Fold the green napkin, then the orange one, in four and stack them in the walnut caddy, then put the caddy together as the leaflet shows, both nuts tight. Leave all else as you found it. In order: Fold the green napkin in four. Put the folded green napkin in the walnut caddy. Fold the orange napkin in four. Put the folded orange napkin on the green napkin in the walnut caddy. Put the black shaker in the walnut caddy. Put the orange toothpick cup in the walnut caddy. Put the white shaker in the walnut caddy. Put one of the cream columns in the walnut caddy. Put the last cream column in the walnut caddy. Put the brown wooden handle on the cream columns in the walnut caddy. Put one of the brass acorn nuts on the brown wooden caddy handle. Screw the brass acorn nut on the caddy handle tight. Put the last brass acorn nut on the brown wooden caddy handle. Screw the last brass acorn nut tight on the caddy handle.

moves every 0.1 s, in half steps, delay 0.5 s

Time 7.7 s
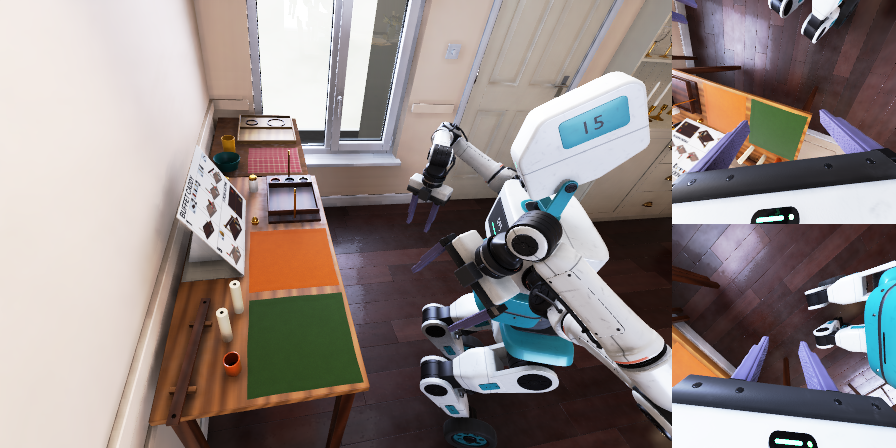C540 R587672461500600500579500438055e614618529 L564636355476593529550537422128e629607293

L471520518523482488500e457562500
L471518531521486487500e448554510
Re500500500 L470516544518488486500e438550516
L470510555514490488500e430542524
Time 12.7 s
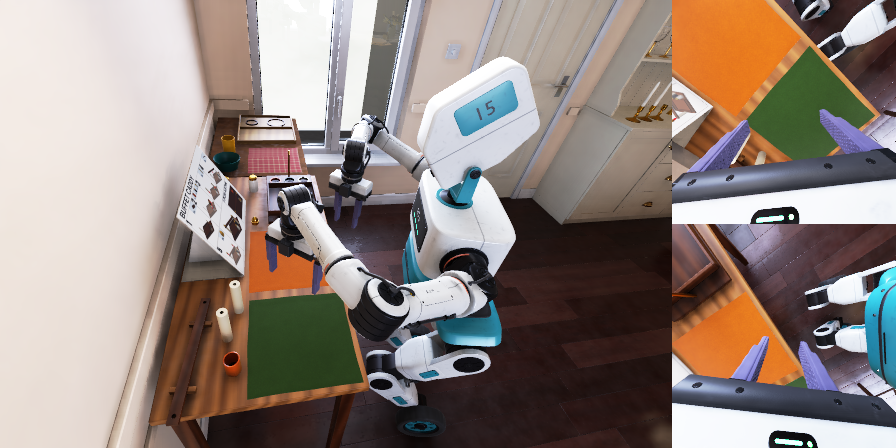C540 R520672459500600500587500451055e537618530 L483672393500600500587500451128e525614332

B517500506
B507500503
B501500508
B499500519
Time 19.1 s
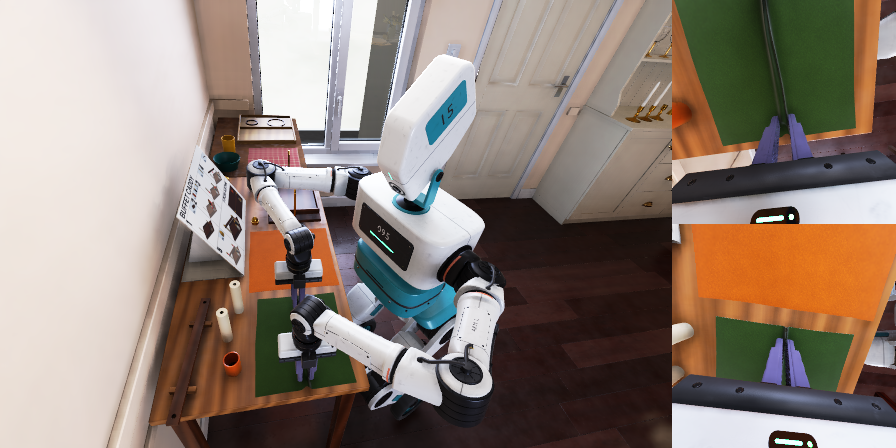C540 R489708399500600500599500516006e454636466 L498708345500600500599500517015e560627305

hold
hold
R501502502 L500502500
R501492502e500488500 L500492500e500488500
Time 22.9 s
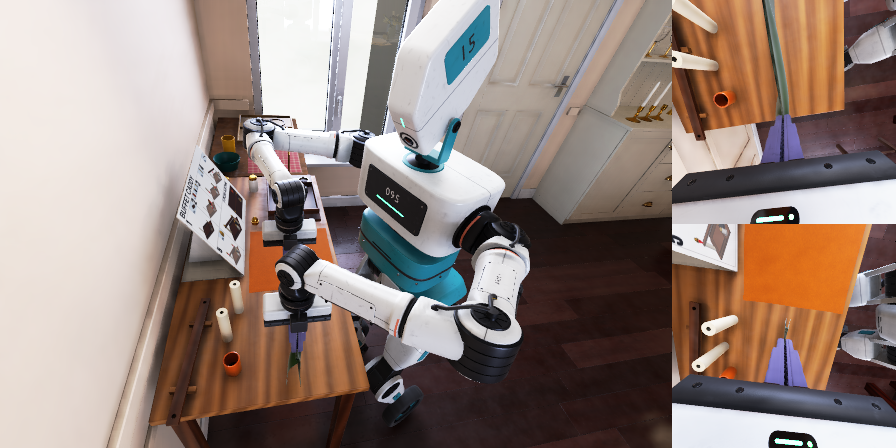C540 R482672399501600500599499516002e454603468 L491672344500600500599500517002e557595307

R549546510 L551546508e523514487
R549546508 L551546508
R549546508 L548546507
R549546510 L549546508
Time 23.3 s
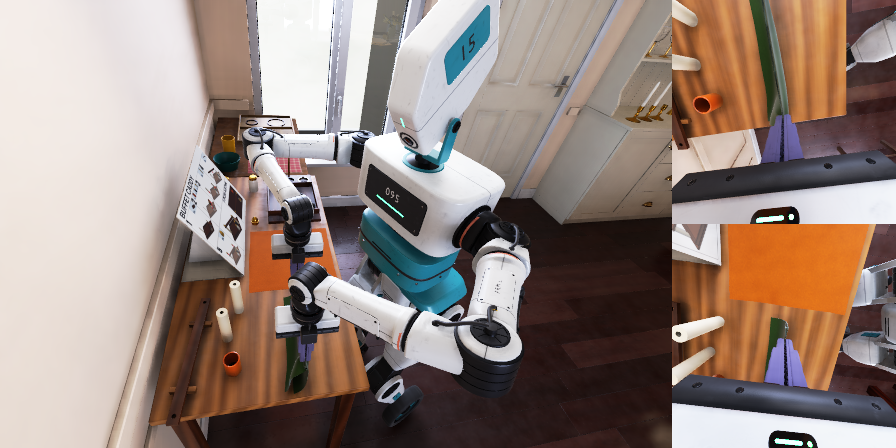C540 R489684400500600500599500516002e454610466 L498684345499600500599501517002e559600305

R549546508 L551546508
R549544508 L548544507
R542536507 L541536505
R531524507500498500518 L530524505500500500518
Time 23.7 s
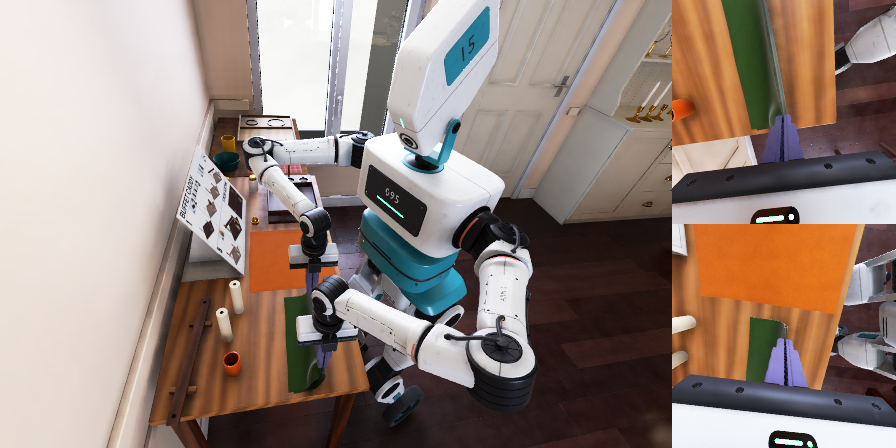C540 R500694401500600500599500516002e454614461 L509694347500600500599500517002e564603302

R517512504 L517512504
R505504502500500500500
R498500501
hold
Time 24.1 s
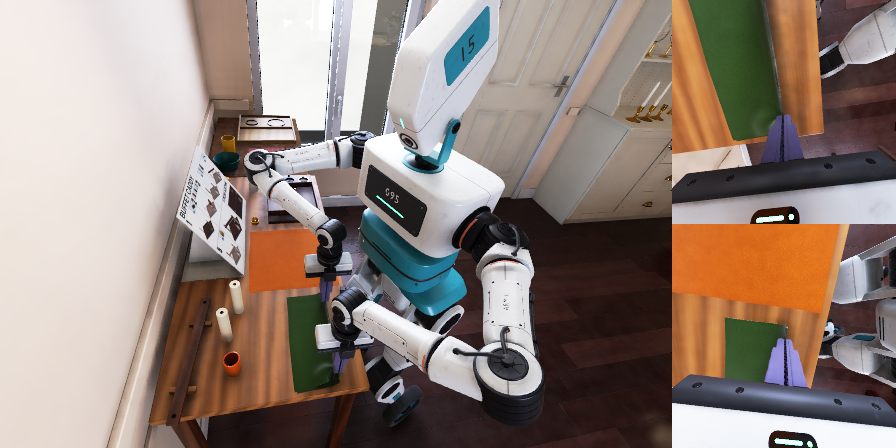C540 R511704403500600500599500517002e456622455 L520704349500600500599500517002e569608300

hold
hold
hold
hold
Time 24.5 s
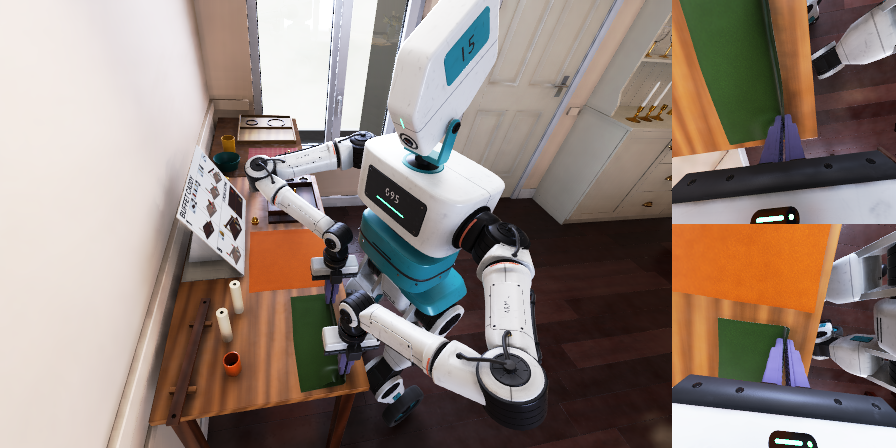C540 R514706404500600500599500517017e457625452 L523706350500600500599500517015e571610299

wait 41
R503500501 L504500499
R516500502 L516498502
R530496505 L530496505
R535486505 L535488505
R530474505 L529474503
R518450501500502500500 L518448501e520466496
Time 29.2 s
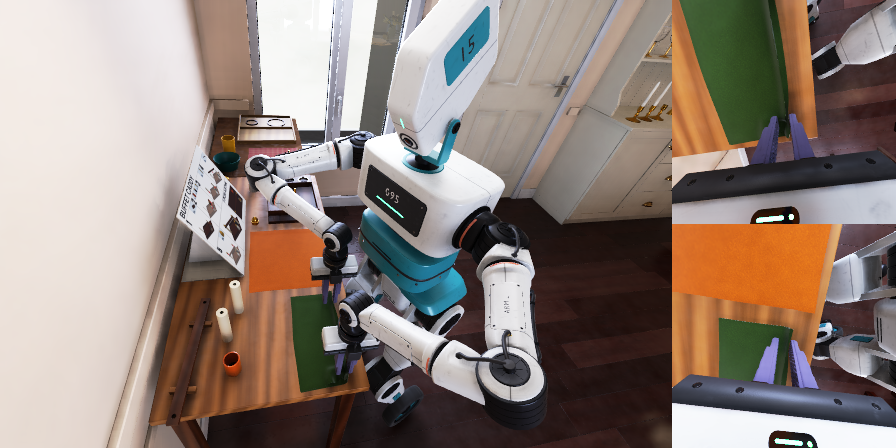C540 R513706404500600500599500517020e457624452 L523706350500600500599500517020e571610299

R505430496500506500540 L509426496499500498535
R493434483500524500540 L512418476
R484450472500544500540 L520424458
R480468461500558500532 L525434445502500499500
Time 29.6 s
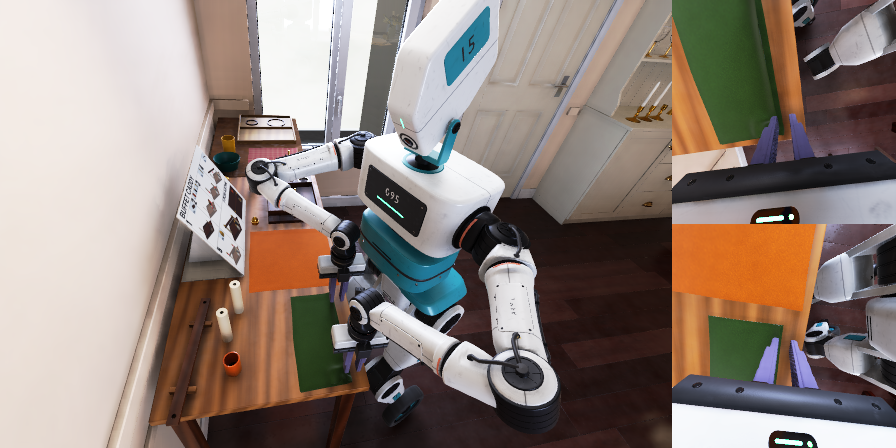C540 R519704405500600500599500517020e459625448 L529704351499600500599501517020e574609298

R478480457500564500500 L525442440
R478486455500566500500 L525450445
R478486455500566500500 L523456450
R478486455500566500500 L521462455
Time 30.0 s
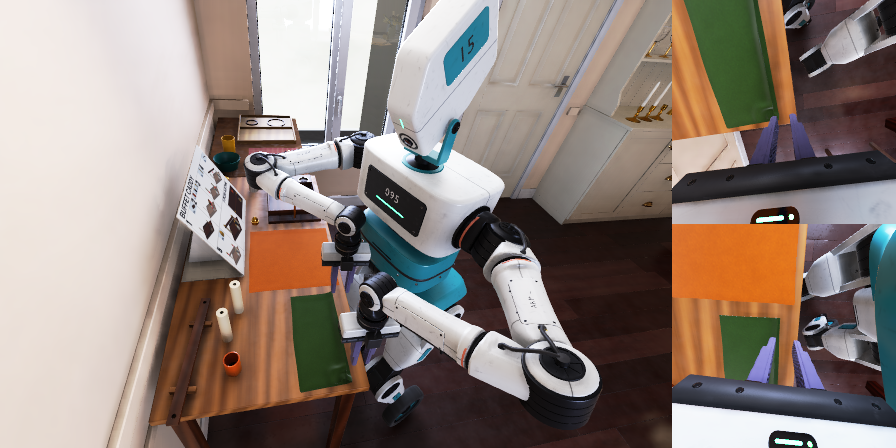C540 R520691403500600500600500504041e458619446 L532688347500600500599501517033e581601297

R478484455500566500500 L518466460
R478486455498566501500 L514472466
R478486455498566501500 L511478474
R478486457498564501500 L508484482
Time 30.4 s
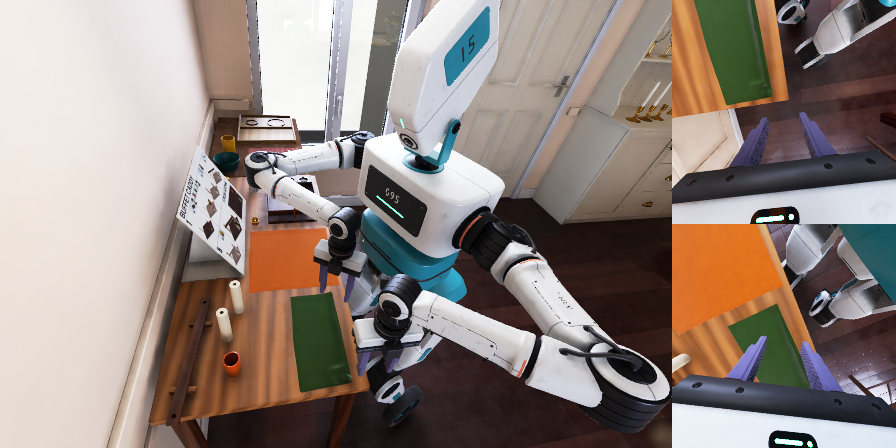C540 R515686393500600500590500457063e459617444 L537676335499600501599501517055e600599295

R479486459498558501500 L506490487
R485490467500546500500 L503494490
R489494478500532500500 L501496493
R494496490498518501500
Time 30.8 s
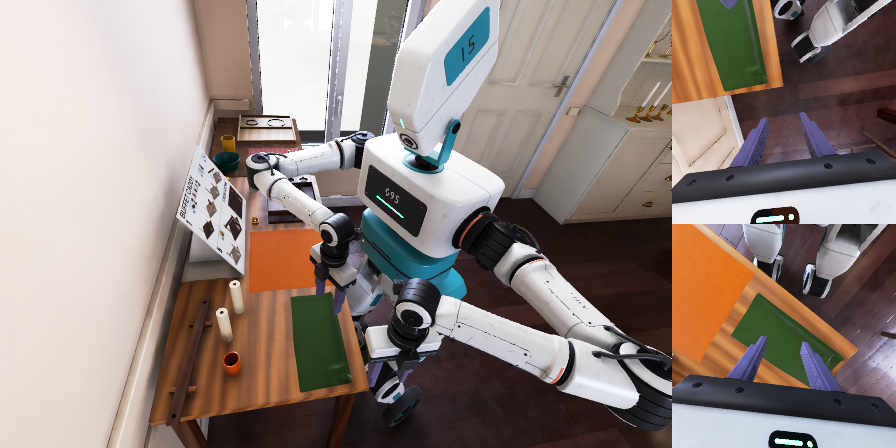C540 R511683385500600500563500422063e460616441 L541669328499600501599500517055e610599296

R499498496 L500498500
hold
L500500500
R500504500
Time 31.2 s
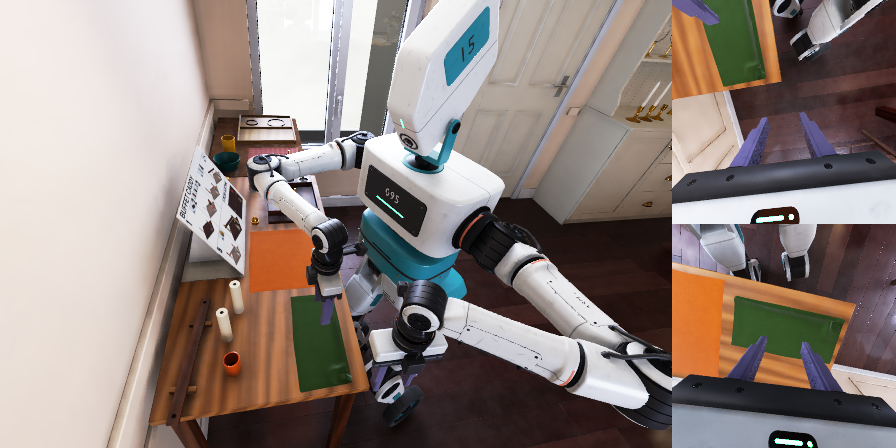C540 R506680376500600501522500402063e462615437 L542666324500600500599500517055e612599297

R500520500
R500542500500498500500
R499566498
R499580496500498500500
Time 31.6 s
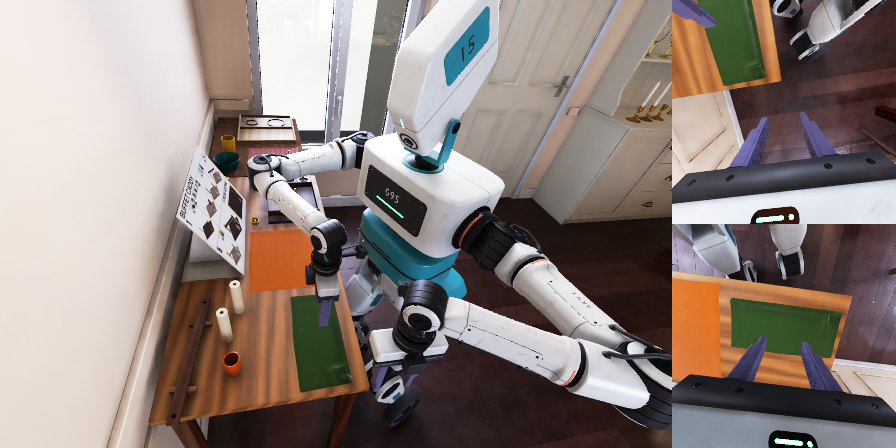C540 R506680375500600500517500401063e462615436 L542666324500600500599500517055e612599297

R499578498500498500500
R499566498500498500500
R499550498
R499536498
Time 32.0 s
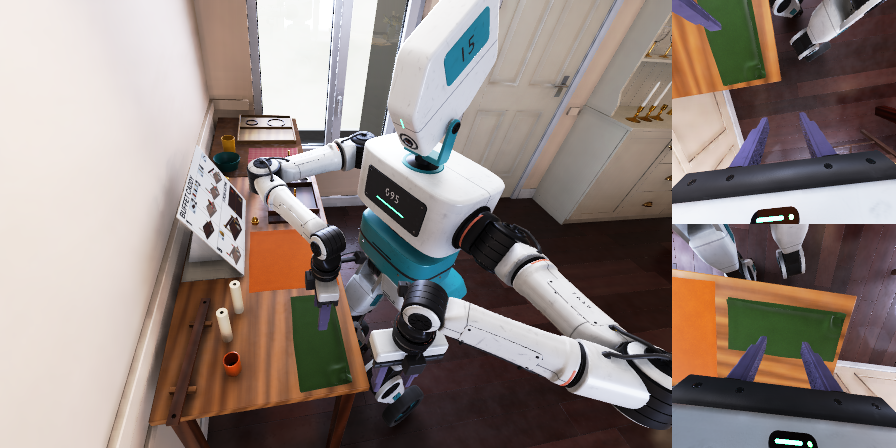C540 R506686375500600500518500402063e463617436 L542666324500600500599500517055e612599297

R500528500
R500524500
R500514500
hold
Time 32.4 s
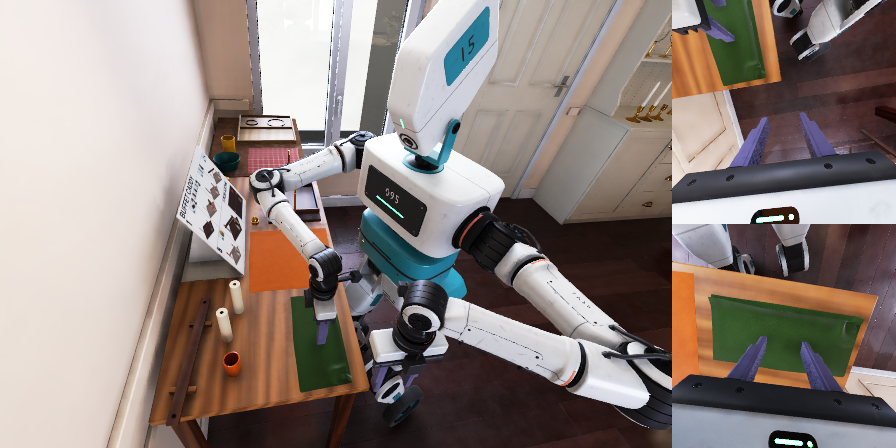C540 R506702374500600500519500402063e464625436 L542666324500600500599500517055e612599297

hold
R501506502500500500490
R501506502500500500490
R501506502500500500490
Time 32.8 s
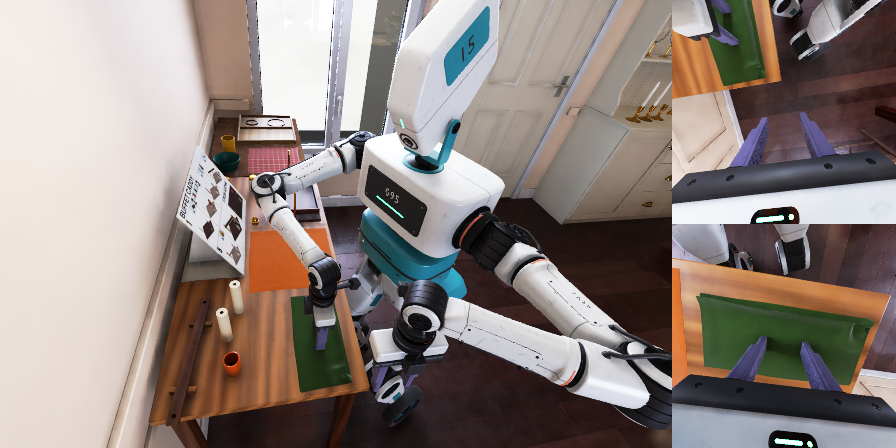C540 R506708374500600500519500402062e465629436 L542666324500600500599500517055e612599297

R498506501500500500490
R498506501500500500490
R498506501500500500490
R498506501500500500490
R500506500500500500490
R500506500500500500490
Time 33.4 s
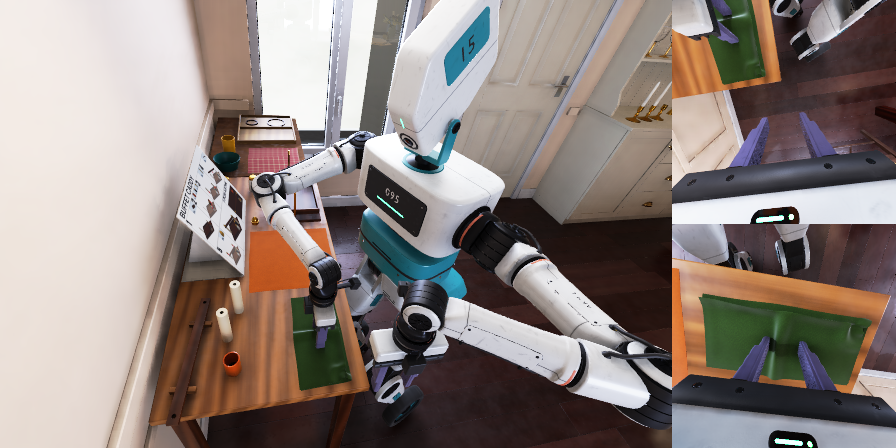C540 R506708374500600500519500402053e465629436 L542666324500600500599500517055e612599297

R499506503500500500490
R499506503500500500490
R499506503500500500490
R498506501500500500490
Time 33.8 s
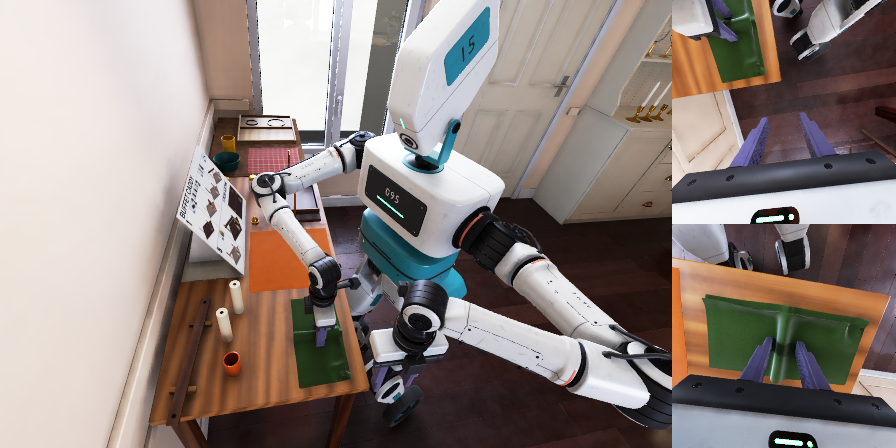C540 R506708374500600500519500402043e465629436 L542666324500600500599500517055e612599297

R500506500500500500490
R500506500500500500493
R500506500500500500493
R500506500500502500495
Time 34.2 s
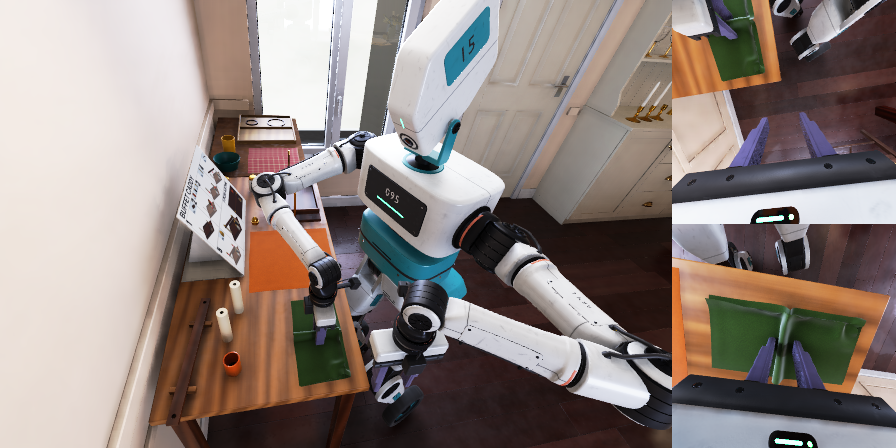C540 R506708374500600500519500402024e465629436 L542666324500600500599500517055e612599297

R500506500500502500495
R500506500500500500495
R500506500500500500495
hold
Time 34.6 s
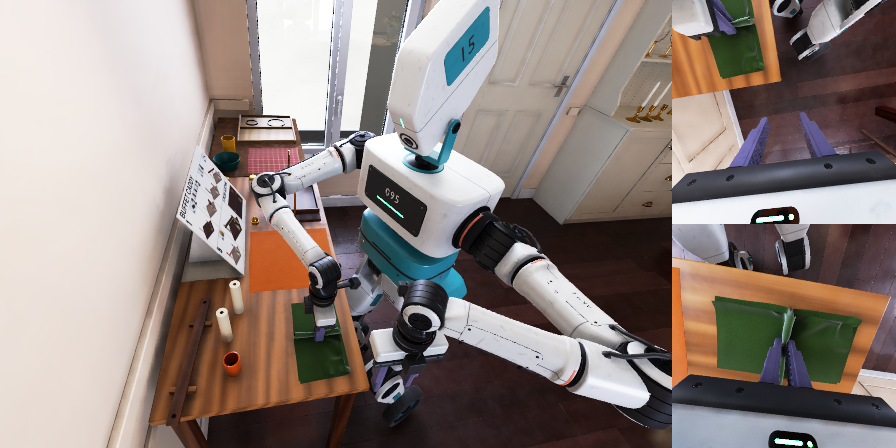C540 R506708374500600500520500402011e465629436 L542666324500600500599500517055e612599297

hold
R500502500
R500496500
R498494501
R498494501
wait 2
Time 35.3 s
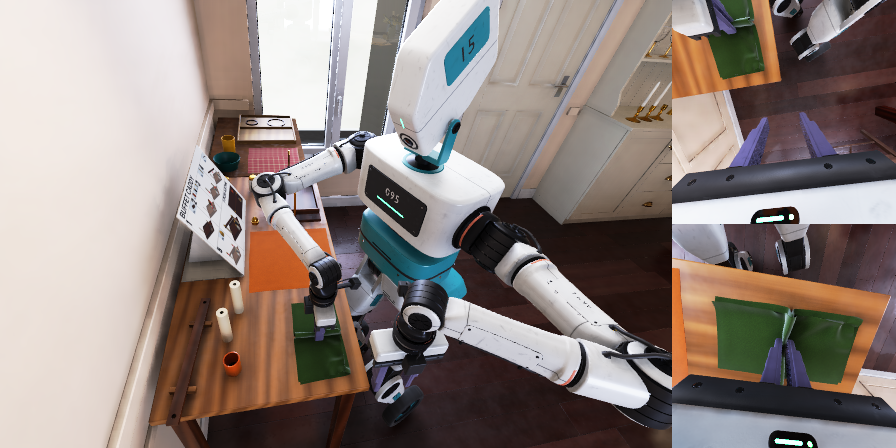C540 R506708374500600500519500402009e465629436 L542666324500600500599500517055e612599297

hold
hold
R500480500
R500456500
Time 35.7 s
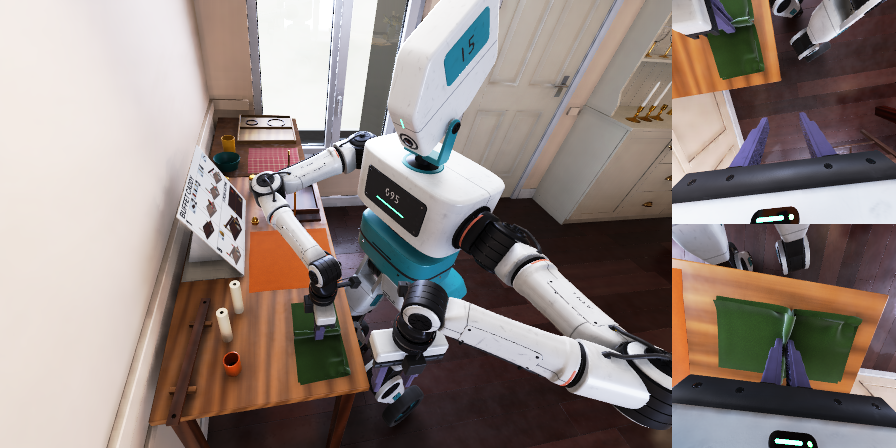C540 R506707374500600500519500402008e465628436 L542666324500600500599500517055e612599297

R499428498
R500406500
R500390500
R502384499
R502388499
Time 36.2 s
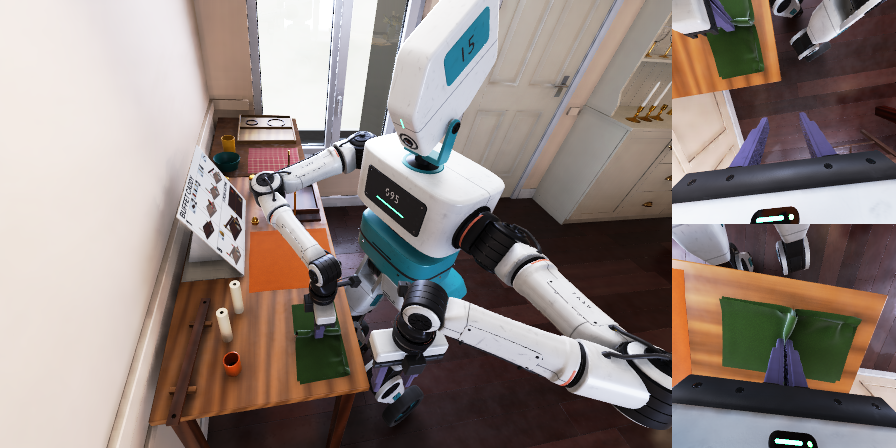C540 R506705374500600500519500402003e464627436 L542666324500600500599500517055e612599297

R501402502
R501426502
R500450500
R500474500
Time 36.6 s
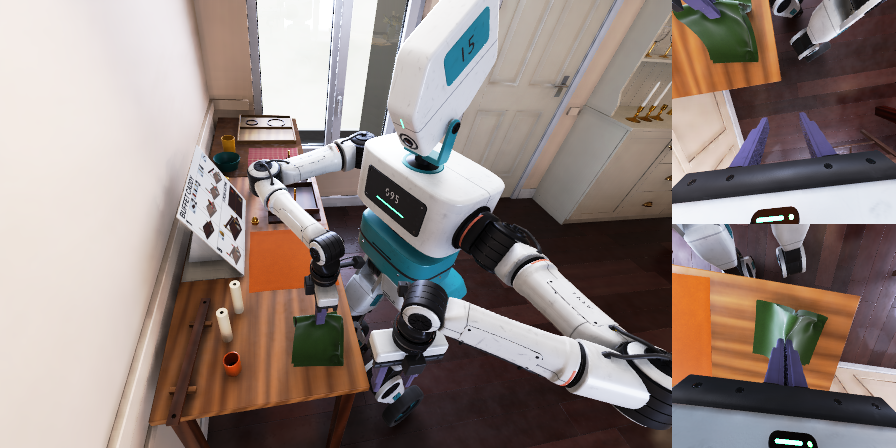C540 R505685374500600499519499402003e463617436 L542666324500600500599500517055e612599297

hold
hold
hold
hold
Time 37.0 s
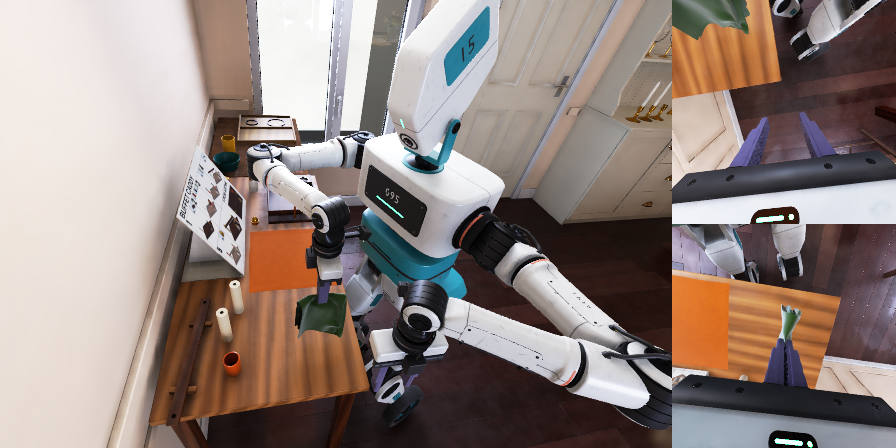C540 R506664374500600499519499402003e463606436 L542666324500600500599500517055e612599297

hold
hold
B500500497
B500500488
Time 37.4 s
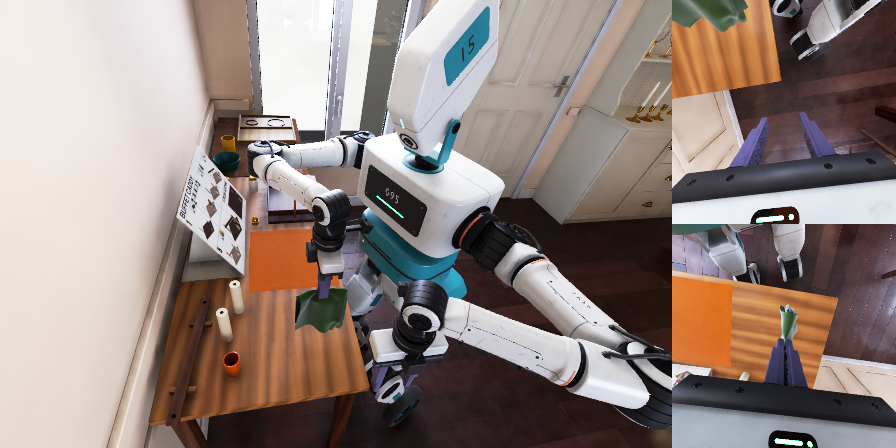C540 R506660374500600500519500402003e463604435 L542666324500600500599500517055e612599297

B500500476
R498500501 B500500464
L498500501 B500500454
B500500444
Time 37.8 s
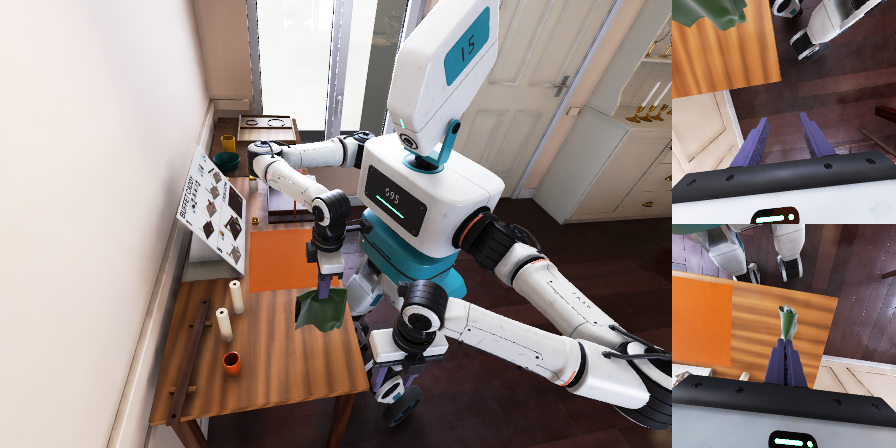C540 R506661374500600500519500402003e463604435 L542666324500600500599500517055e612599297

Le498494501 B500500437
R499500503 B500500431
L498500501 B500500426
B500500423
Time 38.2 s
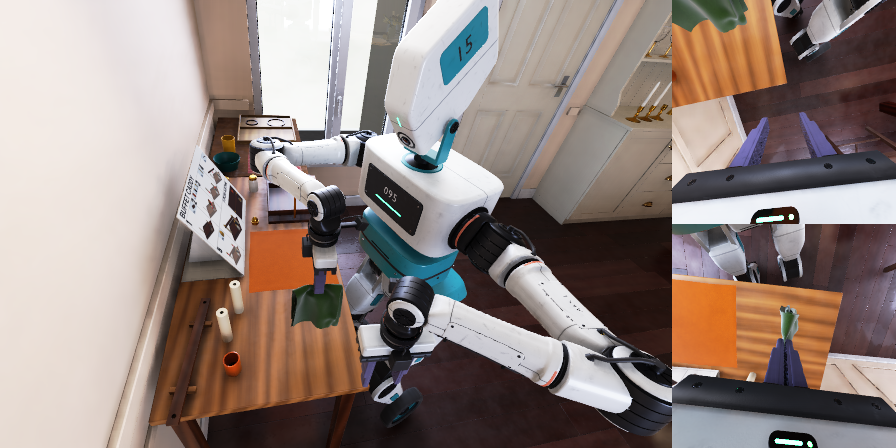C540 R502661379500600500512500401003e464604443 L535666326500600500599500510055e603599295

B500500423
B500500424
B500500427
B500500432
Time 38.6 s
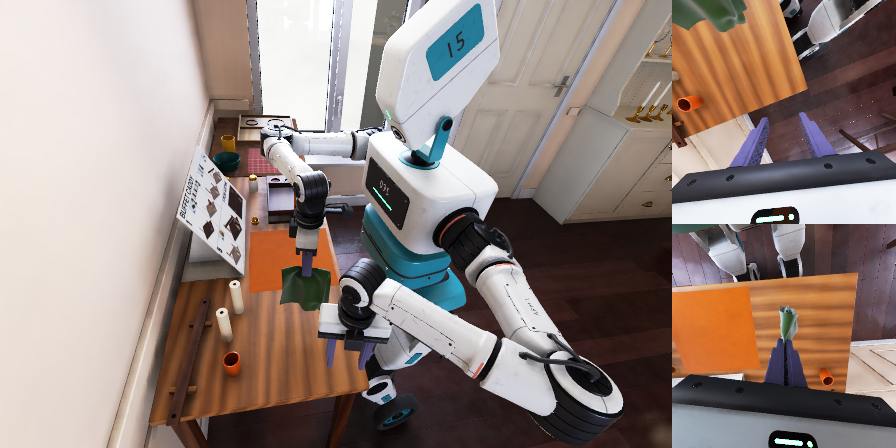C540 R494661393500600500494500400003e468604463 L517666336500600500600500491055e578598292

B500500440
B500500448
B500500457
R499500498 B500500468
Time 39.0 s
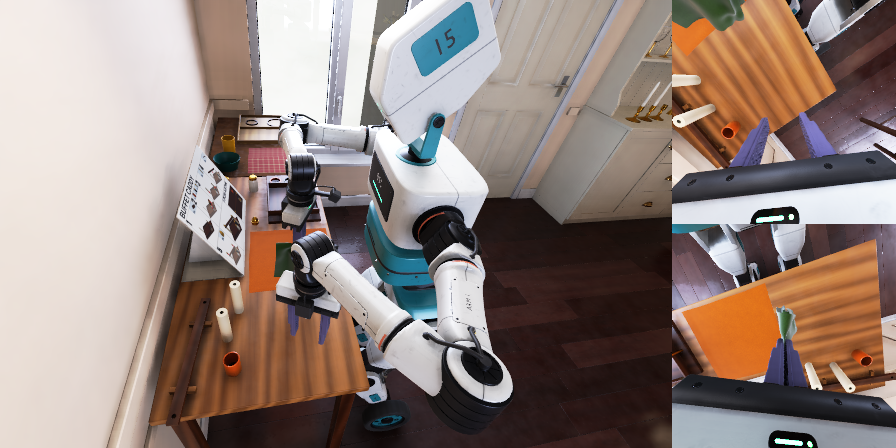C540 R488661411500600500473500404003e479604488 L498666350500600500596500471055e545598295

L502500499 B500500480
B500500491
R501500497 L501500497
hold
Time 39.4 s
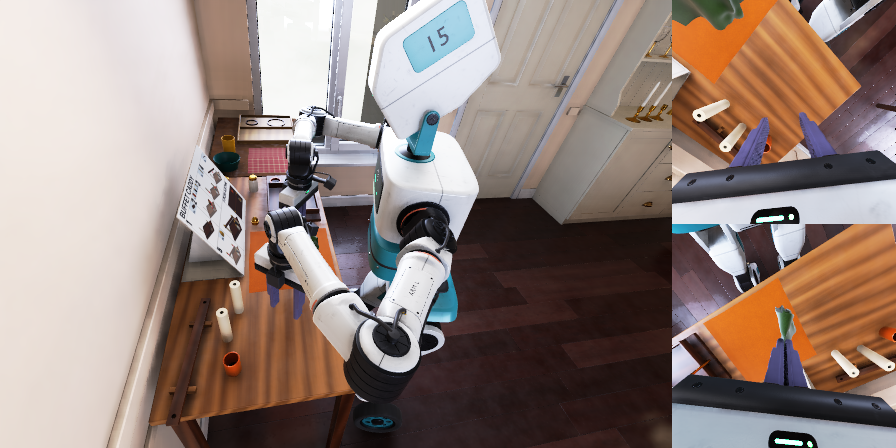C540 R486661430500600500453500412003e492604504 L483666368500600500587500451055e520598303

hold
hold
hold
hold
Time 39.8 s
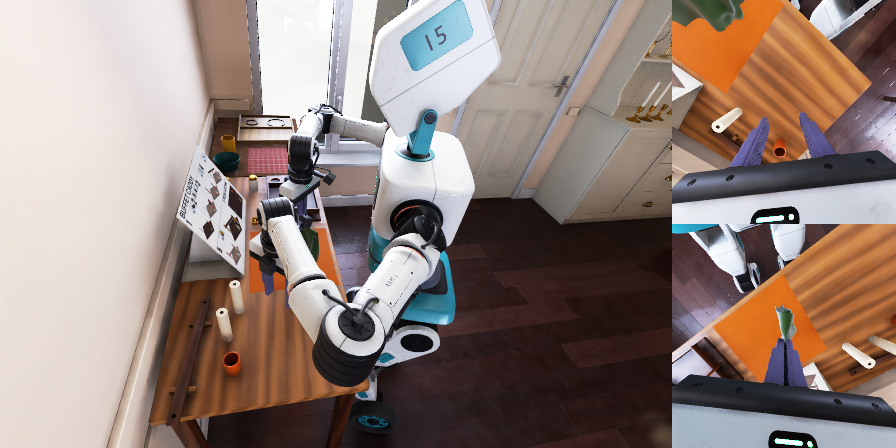C540 R486661436500600500447500415003e497604510 L479666374500600500584500445055e512598307

hold
hold
hold
hold
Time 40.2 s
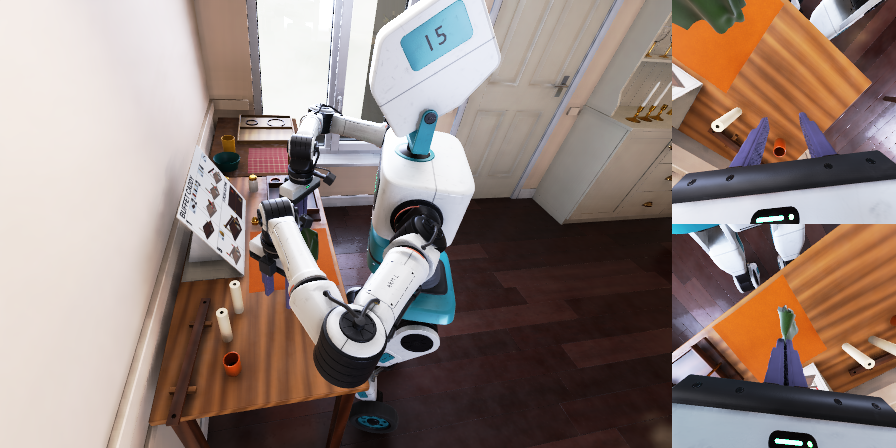C540 R487661436500600500447500415003e497604509 L479666374500600500584500445055e512599306

hold
hold
hold
hold
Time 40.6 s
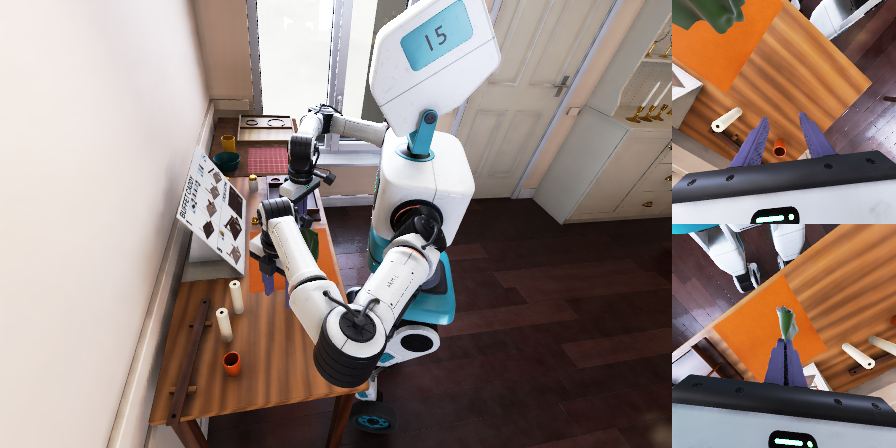C540 R487661436499600500447500415003e497604509 L479666374500600500584500445055e512599306

hold
hold
hold
hold
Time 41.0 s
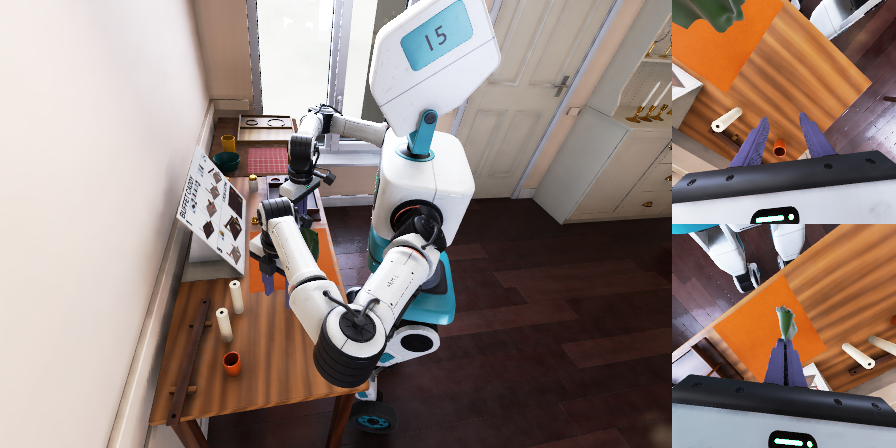C540 R487661436500600500447500415003e497604509 L479666374500600500584500445055e512599306

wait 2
R498486516
R495470536
R491454558500502500500e520464550
R490444571500506500500e529450562
R489440580500516500500e535456566
R489444584500530500500e544450566
R489456584502548499500e546454561
R488466578501562497500e543470554
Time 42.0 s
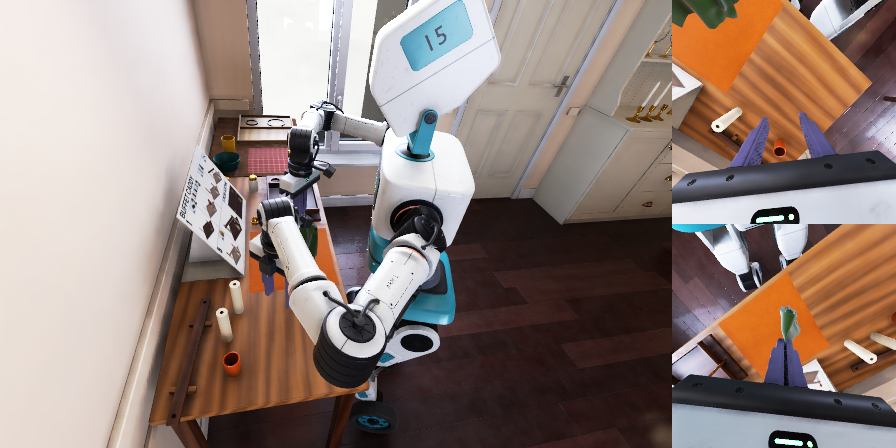C540 R486656441499600500447500415003e498603513 L479666374500600500584500445055e512599306

R488478567499568498500e535488544
R492488559500570500500e530496537
R492492555502570499500e528494532
R491492553502570499500e529492529
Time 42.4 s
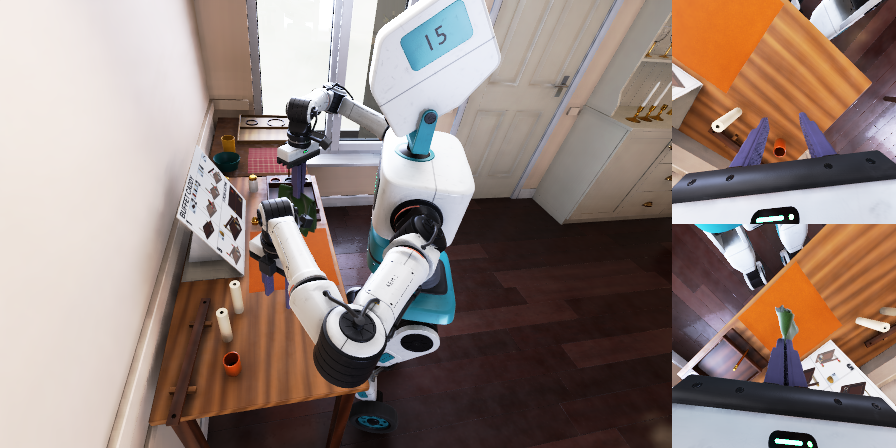C540 R484645456499600499437499422003e506592527 L479666374500600500584500445055e512599306

R491492553502570499500
R494494554500570500500
R493492552501570502500
R493492552503570501500
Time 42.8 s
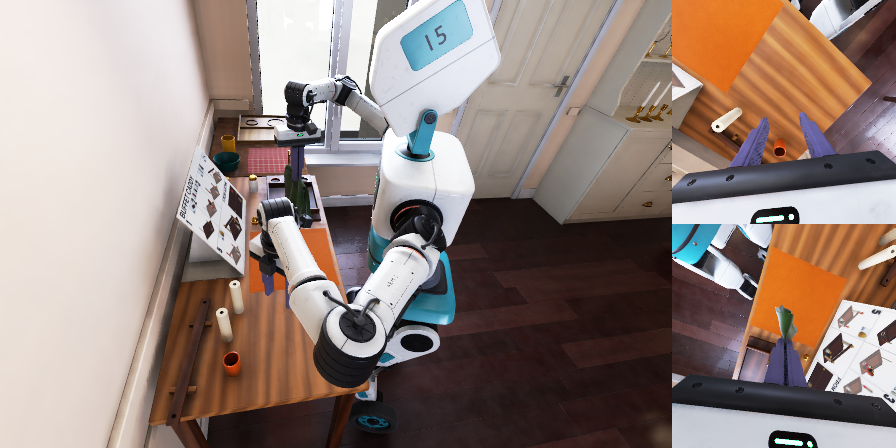C540 R481640473500600499405499468003e514589538 L479666374500600500584500445055e512599306

R491492553502570499500
R491492553500570500500
R491492553500570500500e530494520
R493494552500570500500e529492519
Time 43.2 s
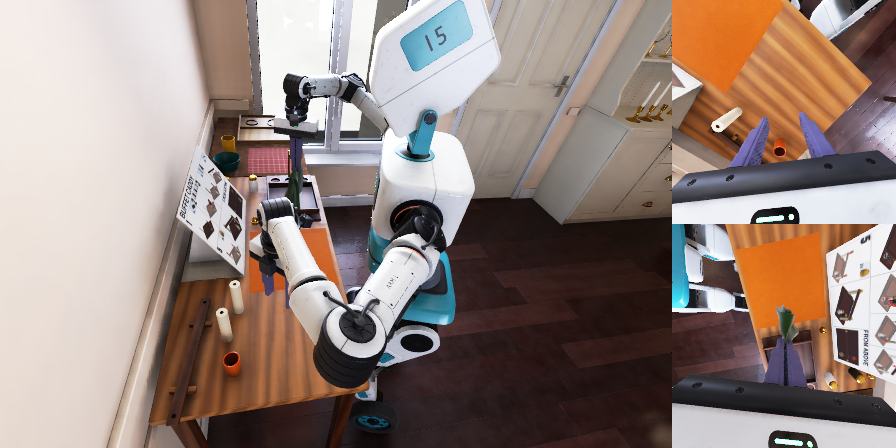C540 R479638485500600499402500521003e521588544 L479666374500600500584500445055e512599306

R493496552500570500500
R493504552503568501500
R494530543503554501500
R495556530500536500500
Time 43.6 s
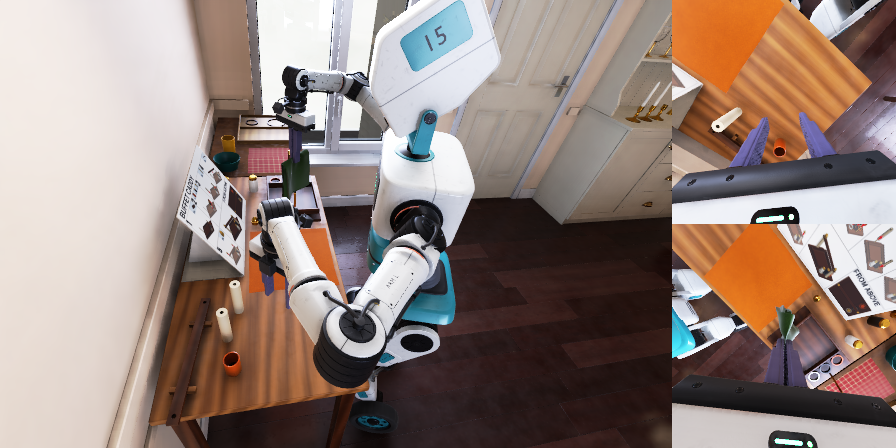C540 R478637495500600500422500563003e526587549 L479666374500600500584500445055e512599306

R497574519500518500500
R497578510
R500578504
R500578504
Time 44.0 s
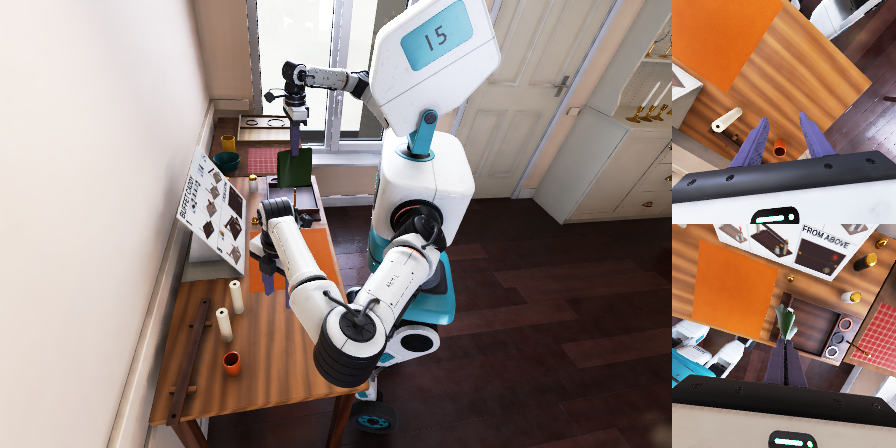C540 R476636507500600500465500594003e532587553 L479666374500600500584500445055e512599306

R499578507500500500500
R499576509
R497566519
R495558530
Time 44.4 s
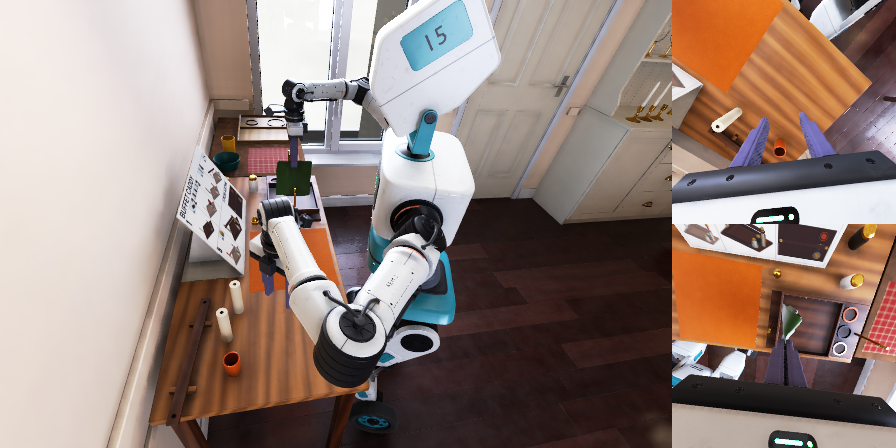C540 R475653511500600500482500598003e534593557 L479666374500600500584500445055e512599306

R492552540
R491548542
R492546544
R492548544
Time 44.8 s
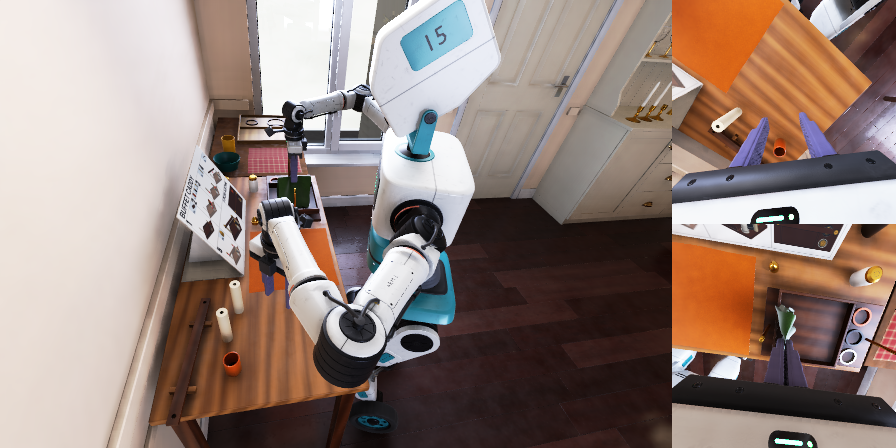C540 R475670513500600500481500598003e535600558 L479666374500600500584500445055e512599306

R492548544
R492546544
R492546544
R492546544
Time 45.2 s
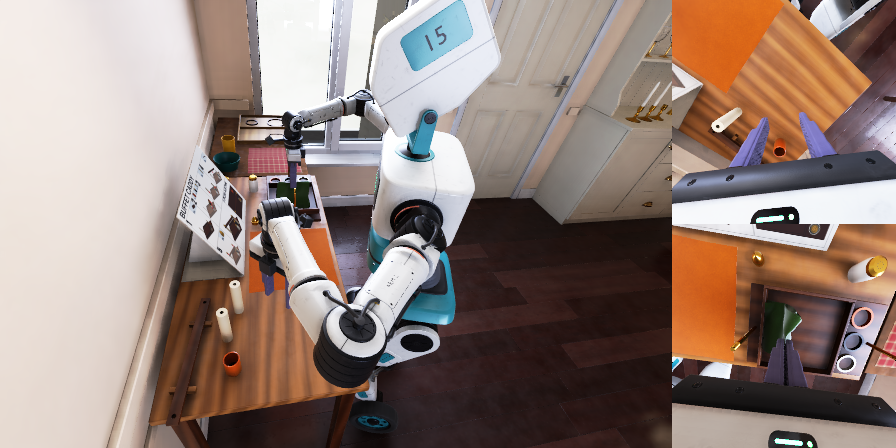C540 R473681522500600500481500598003e537605560 L479666374500600500584500445055e512599306

R492542540
R493534535
R496524527
R497516520500500500517
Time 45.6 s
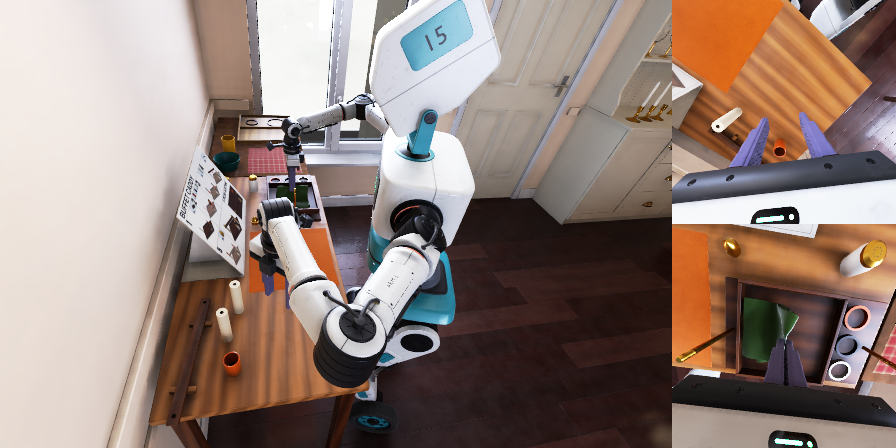C540 R472690530500600500481500598003e539609561 L479666374500600500584500445055e512599306

R498508512
R497502503
hold
R499500503
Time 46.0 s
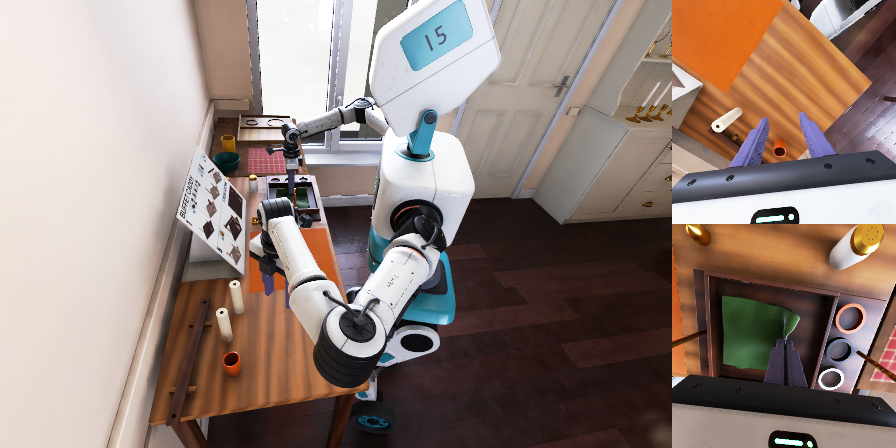C540 R470700540500600500481500598003e539613561 L479666374500600500584500445055e512599306

R497498514
R494496528
R494488533
R495478530e503484503
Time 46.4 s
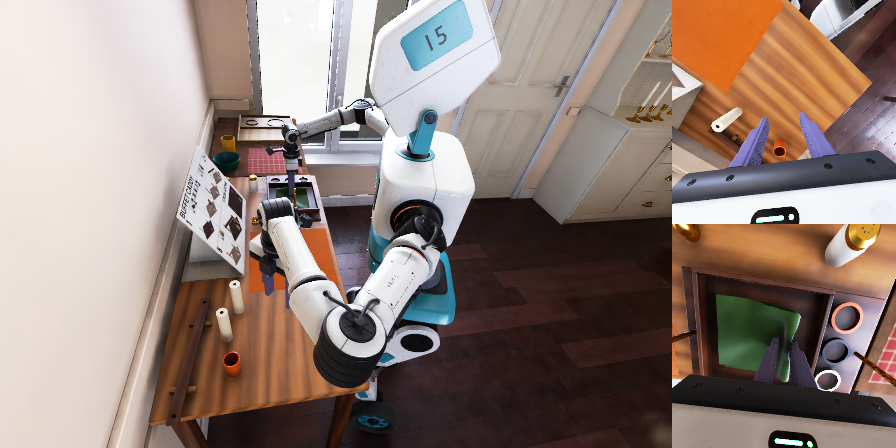C540 R470702542500600500481500598020e539614561 L479666374500600500584500445055e512599306

R496466523e507484501
R497464514e506488504
R500478506
hold
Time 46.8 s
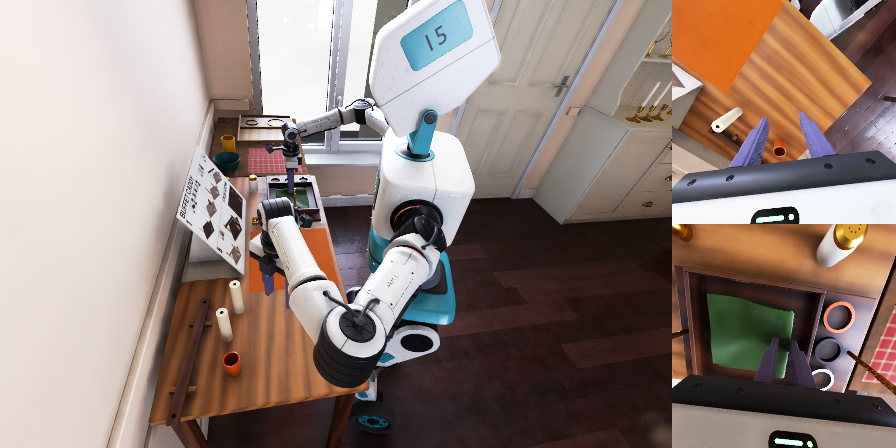C540 R469701546500600500481500598020e539614561 L479666374500600500584500445055e512599306

hold
hold
R500478500 L503506523500490500500
R500452500 L505512550500478500500
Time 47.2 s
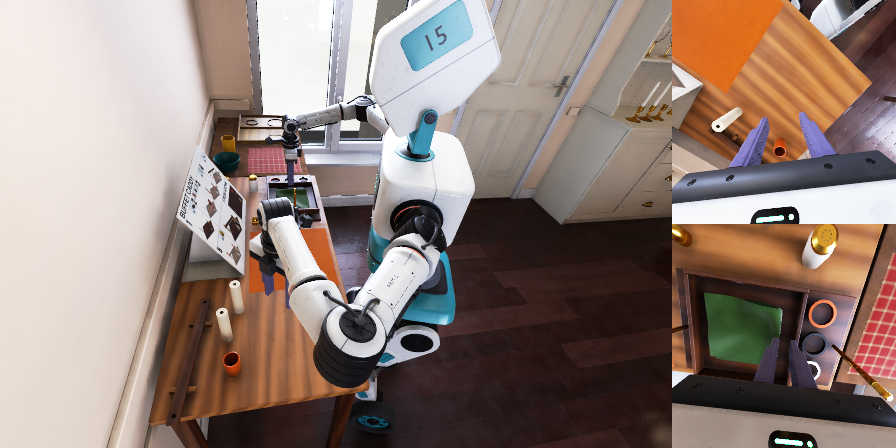C540 R468694550500600500481500598020e540611562 L479666374500600500584500445055e512599306

R498422501 L508518579500466500500
R499400496500504500535 L509522602500456500500e418474576
R501392471500518500500 L510526617500448500500e411472600
R505402442500534500500 L511528625500444500500e414480614
R507438411499554498500 L513528622503446501500e430488615
